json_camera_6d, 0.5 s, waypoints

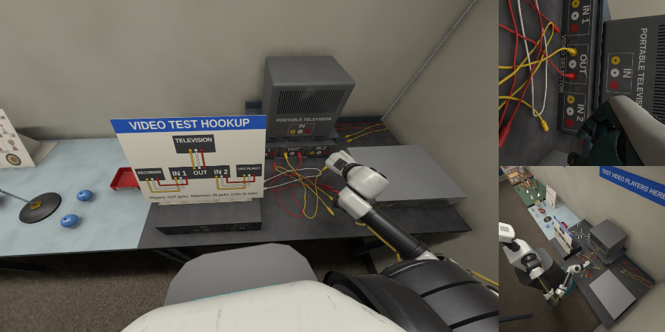R 354 5 664, 55 7 83, -62 -62 47, 10, tips 16 29 124, 15 65 126, 6 44 74, -10 40 66, -21 39 60. Base. Head -9 52. Camera 661, 1 -60 -80
{"arm": {"position": [0.354, 0.005, 0.664], "rotation": [-0.552, 0.778, 0.301, -0.623, -0.624, 0.471], "gripper": 0.010, "thumb": [0.016, 0.029, 0.124], "index": [0.015, 0.065, 0.126], "middle": [0.006, 0.044, 0.074], "ring": [-0.010, 0.040, 0.066], "little": [-0.021, 0.039, 0.060]}, "base": [0.000, 0.000, 0.000], "head": [-0.151, 0.900]}

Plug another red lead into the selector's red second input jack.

{"arm": {"position": [0.358, 0.007, 0.663], "rotation": [-0.555, 0.776, 0.301, -0.623, -0.627, 0.468], "gripper": 0.010, "thumb": [0.016, 0.029, 0.124], "index": [0.016, 0.064, 0.126], "middle": [0.006, 0.044, 0.074], "ring": [-0.010, 0.040, 0.066], "little": [-0.021, 0.039, 0.060]}, "base": [-0.001, -0.002, 0.001], "head": [-0.151, 0.900]}
